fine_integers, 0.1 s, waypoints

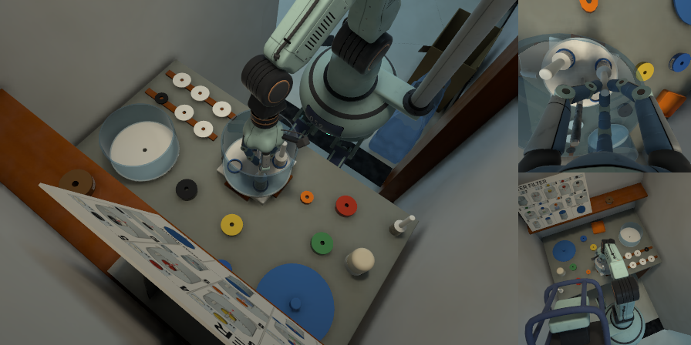R 378 -7 132, 13 14 -98, 96 -25 10, 9, tips 0 -12 146, 11 6 147, -10 6 146. Base. Camera 713 192 916, -36 -22 -91, -62 79 6
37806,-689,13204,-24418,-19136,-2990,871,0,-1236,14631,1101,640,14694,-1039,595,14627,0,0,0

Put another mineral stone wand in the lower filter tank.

37806,-686,13069,-24347,-19162,-2919,0,0,-293,14162,-199,-152,13970,136,-15,13962,25,47,0
